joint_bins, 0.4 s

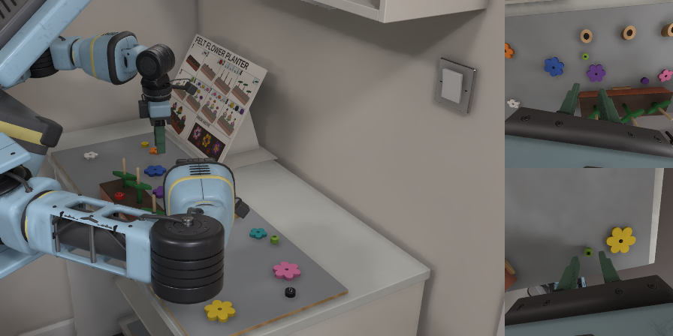R joints 132 74 -108 132 -92 83 -112, 379 -323 54, 0 0 -100, -17 -98 0, 36. L joints 129 21 -93 83 97 -91 35, 562 83 133, 0 0 -100, -45 -89 0, 34. Torso joints 356. Base. Camera -214 -1161 784, 59 68 -44, 76 -65 1

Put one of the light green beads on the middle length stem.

129 128 128 128 129 129 128 84 121 113 120 89 126 136 154 80 127 128 128 128
